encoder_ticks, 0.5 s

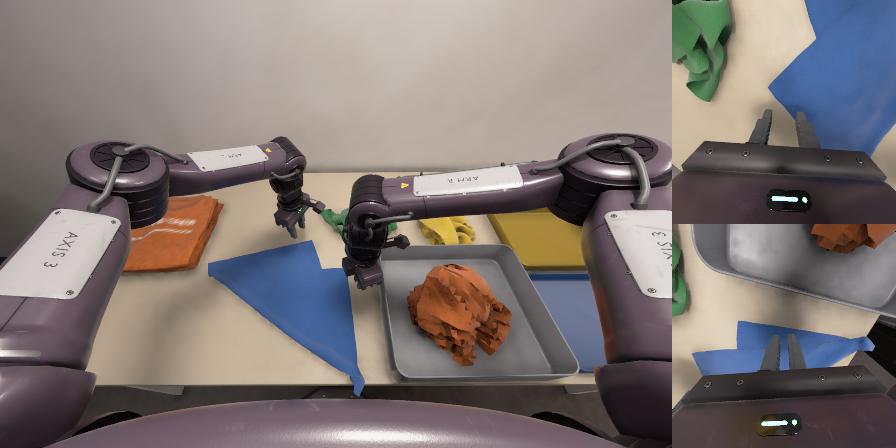R joints 95 22 -111 105 -71 -1 63, 414 -70 116, 0 0 -100, -94 -33 0, 11. L joints 92 13 -118 59 -65 14 20, 603 112 91, 3 0 -100, -87 49 -3, 34. Torso joints 776. Base. Head 0 50. Camera 132 -15 686, 64 1 -77, 0 -100 -1
3125,2303,790,3243,1237,2039,2761,11,3089,2197,703,2719,1314,2208,2278,34,776,0,0,2048,2049,2618

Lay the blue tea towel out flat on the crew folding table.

3116,2256,782,3150,1251,2058,2926,8,3086,2177,706,2702,1311,2210,2282,34,777,0,0,2048,2048,2618
